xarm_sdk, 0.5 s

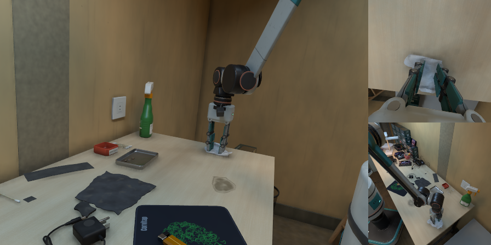R 694 -77 26, 0 0 -100, 76 65 0, 32. Camera -51 430 296, 88 -43 -21, -42 -90 10
arm.set_servo_cartesian([694.3, -77.4, 25.9, 180.0, -0.1, 130.3])
arm.set_gripper_position(230)

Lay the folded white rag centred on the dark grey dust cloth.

arm.set_servo_cartesian([694.0, -77.3, 20.8, 180.0, -0.1, 130.3])
arm.set_gripper_position(134)
